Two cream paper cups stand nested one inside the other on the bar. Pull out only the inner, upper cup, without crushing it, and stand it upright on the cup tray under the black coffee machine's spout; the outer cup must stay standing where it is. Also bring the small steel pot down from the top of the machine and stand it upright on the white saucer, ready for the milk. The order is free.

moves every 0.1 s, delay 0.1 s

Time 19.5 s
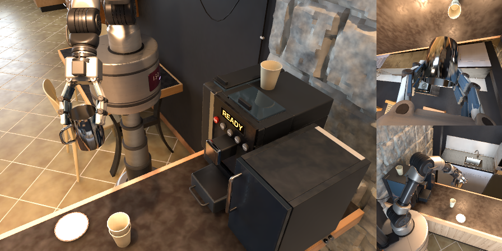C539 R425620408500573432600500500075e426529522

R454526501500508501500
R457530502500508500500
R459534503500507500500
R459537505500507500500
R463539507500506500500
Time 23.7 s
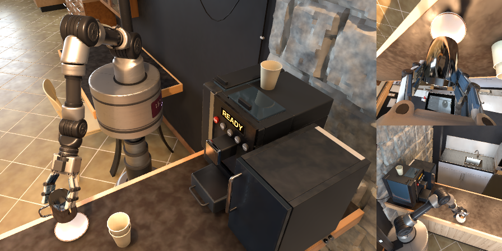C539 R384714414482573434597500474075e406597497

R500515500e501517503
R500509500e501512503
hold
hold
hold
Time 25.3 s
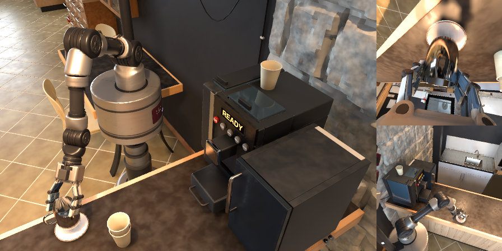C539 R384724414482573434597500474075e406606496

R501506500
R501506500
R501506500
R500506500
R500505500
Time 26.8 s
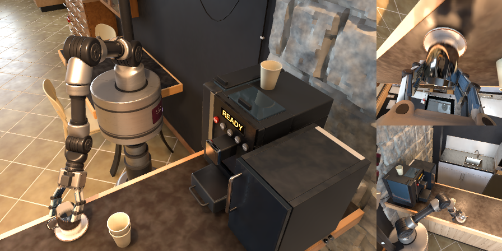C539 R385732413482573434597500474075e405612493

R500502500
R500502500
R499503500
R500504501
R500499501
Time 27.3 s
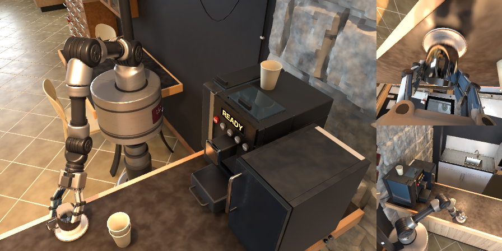C539 R384732413483573434597500474075e405613493

hold
hold
hold
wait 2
R500500500500500500530
hold
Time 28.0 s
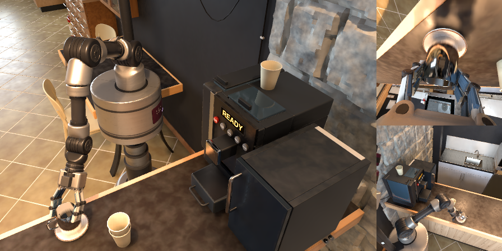C539 R384732413482573434597500474075e405613493

hold
hold
hold
hold
hold
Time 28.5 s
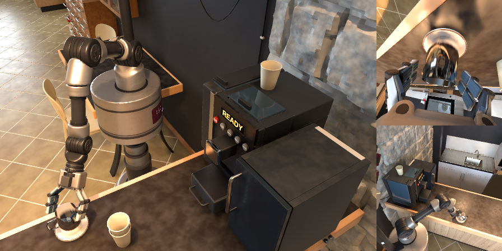C539 R384732413482573434597500474105e405613493

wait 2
R500498502499500500500
R501494504
R503489508499500500500
R504486511498499500500
R506484513497499501500
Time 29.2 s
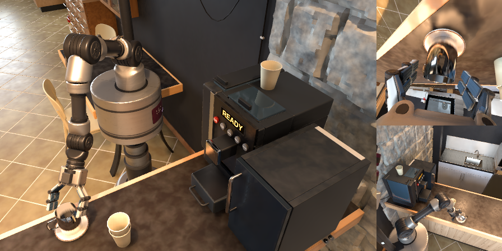C539 R385729416483572433597500475105e406610494

R506484513497499501500
R508483512496499501500
R508485511496499501500
R508487511495498501500
R507489509496498501500
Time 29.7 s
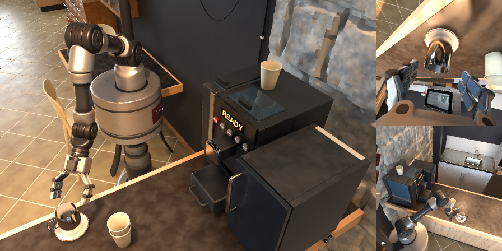C539 R389721422483567428597500476105e407603498

R505493506497499501500
R503496503
R501499501499500500500
hold
hold
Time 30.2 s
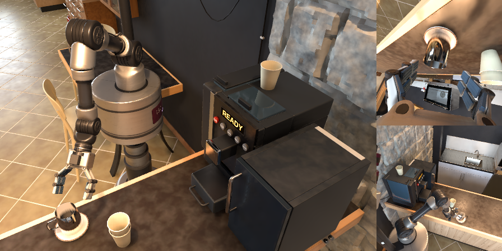C539 R391718424483564425598500478105e408600500

R501500501499500500500
R502500501
R505499502497499501500
R509498503495497502500
R513498504492496502500
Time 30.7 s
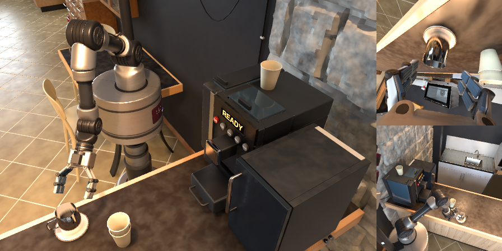C539 R392718425483562423598500479105e408600500

R516498505490495502500
R519499505489494502500
R521499505488494502500
R522500503487494501500
R522501502487493501500
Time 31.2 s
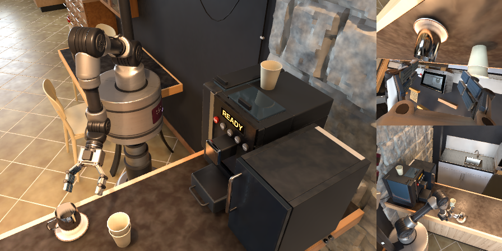C539 R400717427488548413599501487105e410605496

R522502501487492501500
R522503501487492500500
R523504500488492500500
R523505499488492500500
R523505497488492500500
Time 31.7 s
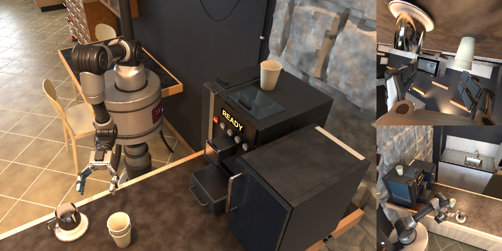C539 R412718428501526403600500501105e411618489

R523506496489491499500
R524506493489491499500
R523506492490492499500
R522506489491493499500
R520506488493493499500
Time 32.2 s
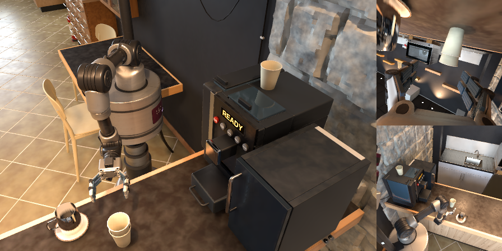C539 R424721425515507401599500515105e414633484

R516505487495494499500
R511504488496496499500
R507503491498498499500
R504501494
R502500498500499500500
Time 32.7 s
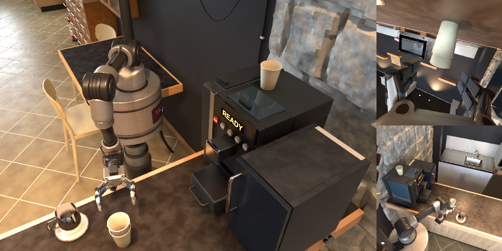C539 R431723419522499403597500522105e416642483

hold
hold
hold
R500501498
R500501497501500500500
R501501494
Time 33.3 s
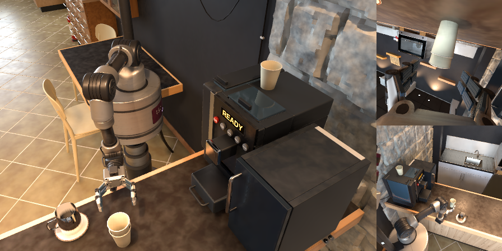C539 R431724419523499403597500523105e416642483

R503501491
R504502487
R504502485
R503501485
R502501485
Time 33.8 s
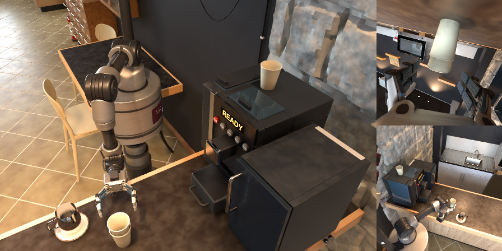C539 R433724413523500403597500523105e418642483

R503501485
R503501485500501500495
R504500485
R504500485500500500490
R503500486
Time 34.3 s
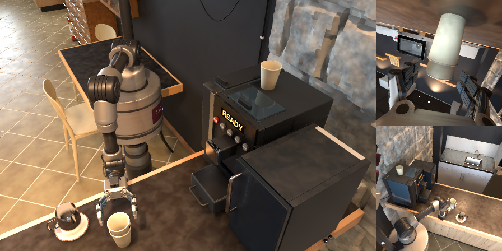C539 R434725405523500403597500523098e420644482

R502500489501500500495
R502500493
R501500496
hold
hold
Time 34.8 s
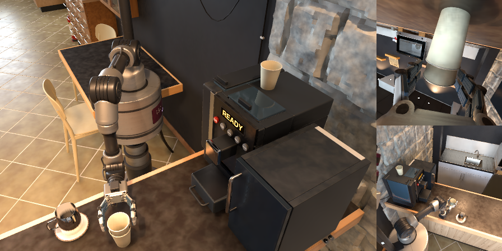C539 R435725401523500403597500523090e421645482

hold
R501500500500500500492
R501500499500500500485
hold
hold
hold
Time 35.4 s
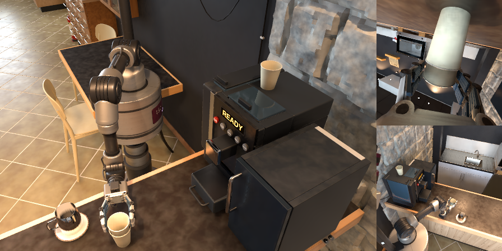C539 R435725400523501403597500523075e422645482

hold
hold
R500500500500500500496
hold
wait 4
R500500500500500500503
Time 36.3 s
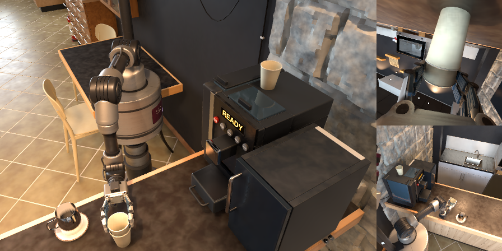C539 R436725400523501403597500523071e422645482

hold
R500500500500500500497
hold
hold
hold
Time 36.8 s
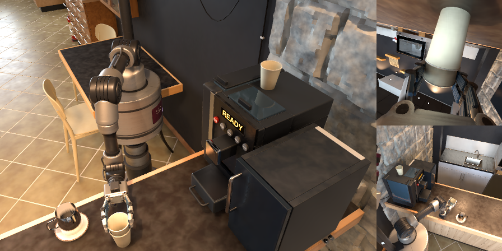C539 R436725400523501403597500523069e422645482

hold
hold
R500500500500500500503
hold
R500500500500500500497
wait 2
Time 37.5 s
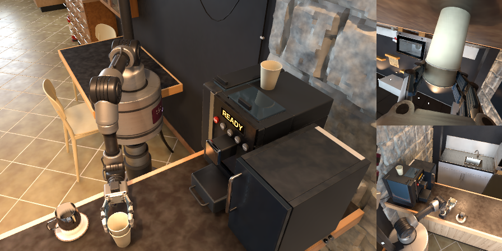C539 R436725400523501403597500523070e422645482

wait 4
R501499500
R501497500
R500495500
R500494501
R500494501
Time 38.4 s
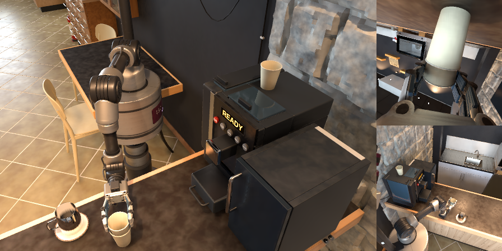C539 R436724400523501403597500523068e422644482

R501494500
R501494500
R500495500
R500495500
R500496499
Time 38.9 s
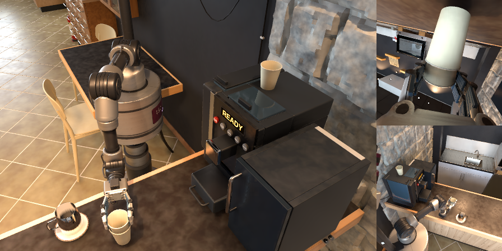C539 R436721401523501403597500523068e422641483

hold
hold
hold
R500501500
R500502500
R500504500
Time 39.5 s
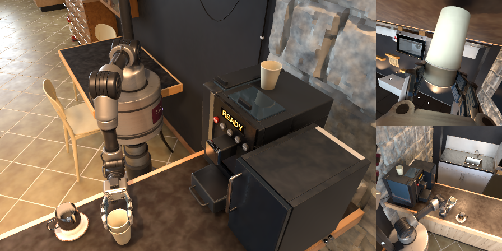C539 R436720400523501403597500523068e422640483

R500504500
R500505500
R500504500
R500504500
R500503500
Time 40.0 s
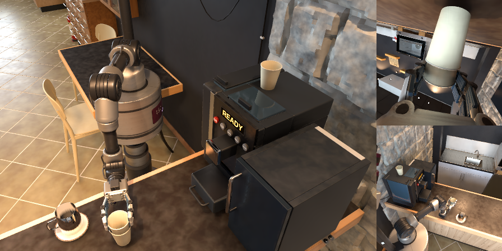C539 R436722400523500403597500523068e422642482

hold
hold
hold
hold
hold
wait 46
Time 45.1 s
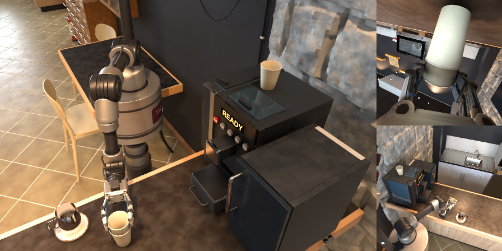C539 R436723400523501403597500523068e422643482

hold
hold
hold
hold
hold
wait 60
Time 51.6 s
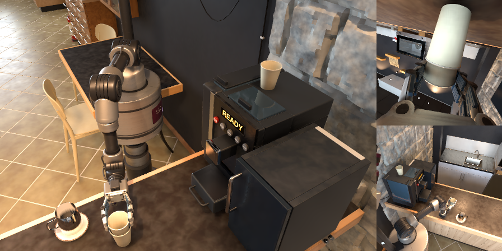C539 R436723400523501403597500523068e422643482

hold
hold
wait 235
R500490500
R499483500
R499494500
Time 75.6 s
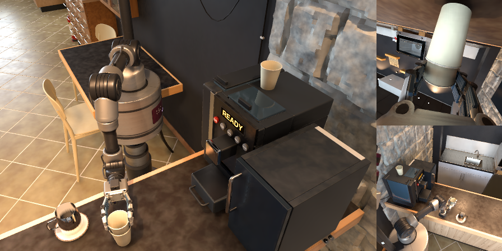C539 R436720400523500403597500523068e422642483

R500510500
R501506499
R501491499
R500495501
R500509501
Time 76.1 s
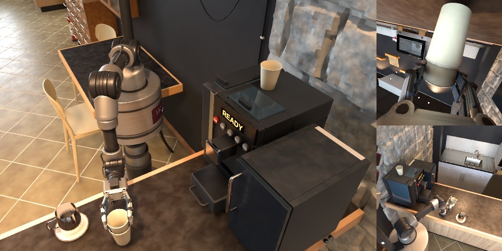C539 R436719400523500403597500523068e422640483

R500505500
R500490500
R499493501
R499507500
R500512499
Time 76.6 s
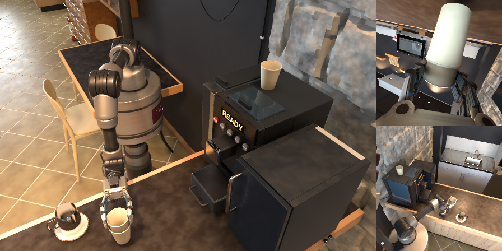C539 R436720401523501403597500523068e422639483

hold
hold
hold
hold
hold
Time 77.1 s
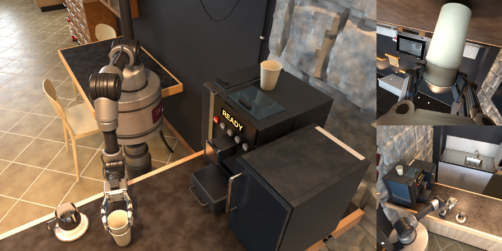C539 R436722400523501403597500523068e422642482

R500500500
R500500500500500500503
hold
hold
hold
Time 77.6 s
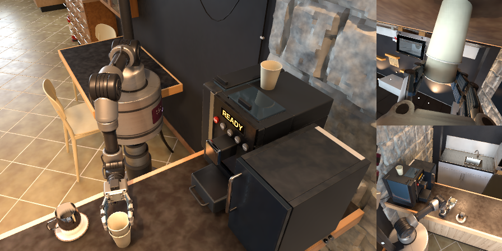C539 R436722400523501403597500523071e422642482

hold
R500502500
R500503500
R500504500
R500503500
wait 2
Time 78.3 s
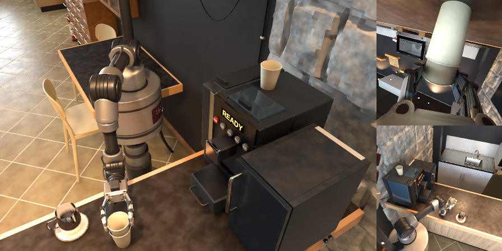C539 R436723400523501403597500523071e422643482

R500500500500500500496
hold
hold
hold
R500500500500500500497
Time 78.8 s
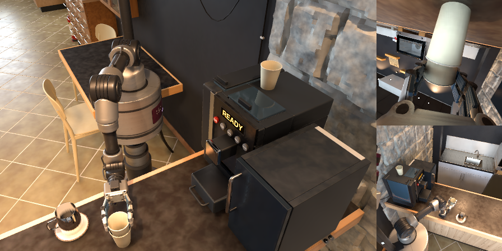C539 R436723400523501403597500523067e422643482

hold
R500500500500500500496
R500500500500500500509
R500500500500500500490
R500500500500500500514
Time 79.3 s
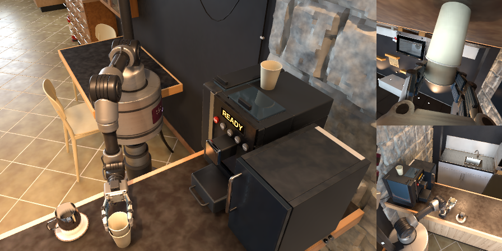C539 R436723400523501403597500523066e422643482

hold
R500500500500500500490
R500500500500500500495
hold
hold
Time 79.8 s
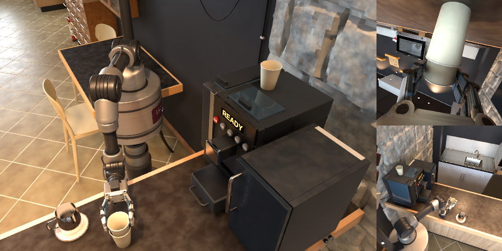C539 R436723400523501403597500523070e422643482

hold
R501499500
R502497500499499500500
R502496500
R500496500
hold
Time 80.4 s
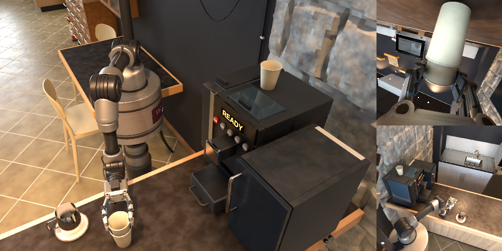C539 R436722400523500403597500523067e422643482

R500498500
hold
hold
hold
hold
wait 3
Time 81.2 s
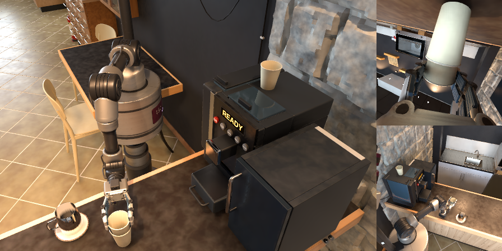C539 R436721400523500403597500523067e422642482

hold
hold
hold
hold
hold
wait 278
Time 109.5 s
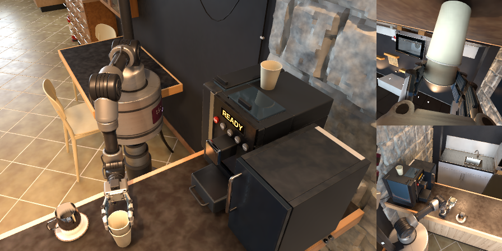C539 R436721400523500403597500523067e422642482

hold
hold
hold
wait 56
R500500500500500500497
R500500500500500500490
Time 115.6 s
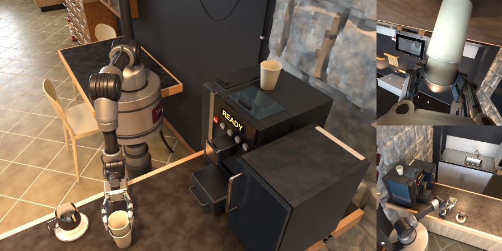C539 R436721400523500403597500523067e422642482

R500500500500500500490
hold
R500500500500500500505
hold
hold
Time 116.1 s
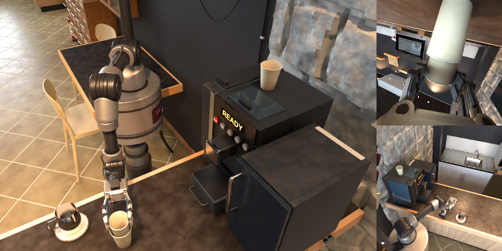C539 R436721400523500403597500523066e422642482

R500500500500500500497
hold
hold
hold
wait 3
R500500500500500500514
